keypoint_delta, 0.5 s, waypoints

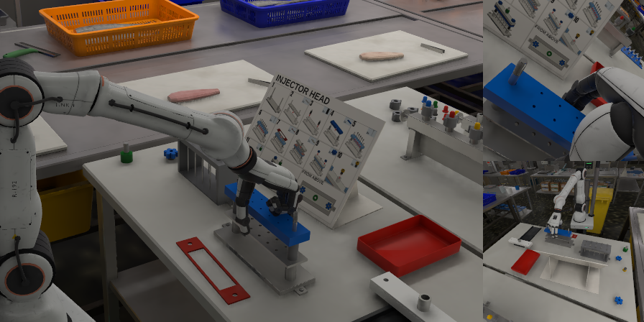R 85 860 1357, 1 100 -1, 84 0 55, 79, tips 21 16 177, 34 117 178, 9 117 178, -15 57 100, -30 55 84. Base. Camera 1811, 2 46 89, 100 -4 0

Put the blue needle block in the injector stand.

R500478501497500500497501500t500500500i500500500m500500500r501500498l501500499 B500500500
